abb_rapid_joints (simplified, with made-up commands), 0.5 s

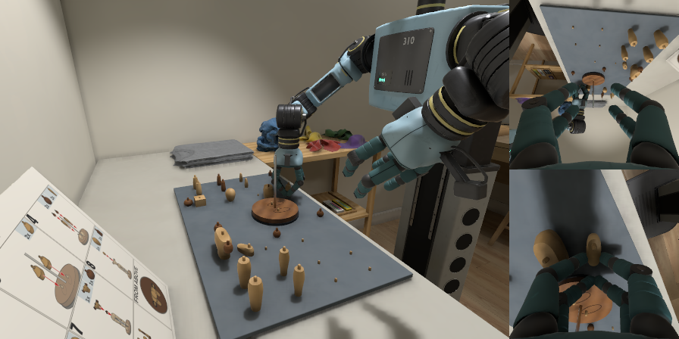R joints 43 26 -68 104 -131 94 89, 394 -49 823, 2 4 -100, -93 36 0, 12, tips 19 -15 130, 19 14 131, -19 6 128, -19 -6 128. L joints 87 101 -94 114 -52 67 16, 383 327 1006, 16 -65 -75, 97 24 0, 45, tips 19 30 131, 19 -31 131, -19 -31 131, -19 30 131. Torso joints 719. Base. Camera 634 685 1165, -18 -93 -34, -98 19 -2
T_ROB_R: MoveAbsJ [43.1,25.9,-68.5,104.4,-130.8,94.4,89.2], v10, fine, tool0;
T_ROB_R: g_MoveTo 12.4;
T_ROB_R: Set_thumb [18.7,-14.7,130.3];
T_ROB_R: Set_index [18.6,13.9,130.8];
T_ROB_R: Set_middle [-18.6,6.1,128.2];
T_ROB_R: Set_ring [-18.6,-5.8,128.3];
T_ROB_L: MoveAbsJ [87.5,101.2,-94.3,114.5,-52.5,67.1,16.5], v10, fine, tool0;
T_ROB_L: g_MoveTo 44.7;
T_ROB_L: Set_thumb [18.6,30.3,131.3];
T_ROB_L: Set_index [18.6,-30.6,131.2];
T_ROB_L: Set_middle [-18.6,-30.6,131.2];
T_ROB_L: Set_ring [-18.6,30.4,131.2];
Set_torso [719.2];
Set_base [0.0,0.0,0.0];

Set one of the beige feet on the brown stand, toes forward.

T_ROB_R: MoveAbsJ [47.3,22.3,-73.4,108.7,-127.5,97.8,74.7], v100, fine, tool0;
T_ROB_R: g_MoveTo 0.3;
T_ROB_R: Set_thumb [18.8,-6.7,127.5];
T_ROB_R: Set_index [18.6,-0.7,124.9];
T_ROB_R: Set_middle [-18.6,-1.1,124.7];
T_ROB_R: Set_ring [-18.6,1.8,124.8];
T_ROB_L: g_MoveTo 44.9;
T_ROB_L: Set_thumb [18.6,30.5,131.3];
T_ROB_L: Set_index [18.6,-30.7,131.5];
T_ROB_L: Set_middle [-18.6,-30.7,131.5];
T_ROB_L: Set_ring [-18.6,30.5,131.5];
Set_base [-0.1,0.0,0.0];
